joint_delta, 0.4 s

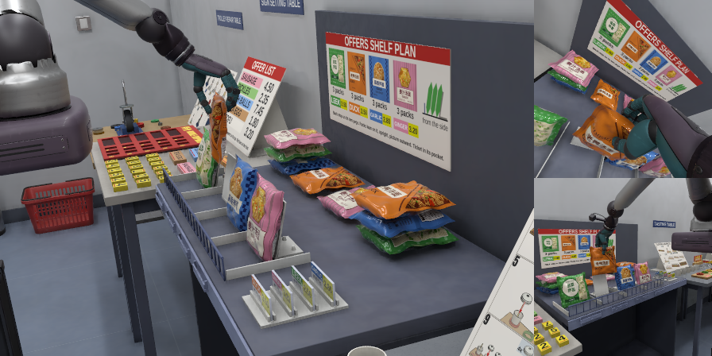R joints -93 56 -59 106 26 19 44, 459 316 241, 6 -2 -100, 98 -16 6, 29, tips 15 24 124, 21 68 125, 4 68 125, -12 68 121, -28 69 109. Torso joints 889. Base. Camera 125 -1167 527, 27 92 -30, 95 -31 -8

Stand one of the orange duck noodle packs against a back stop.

R550520616532501329447485t501532489i499482495m500491497r500495499l500499500 B500500500
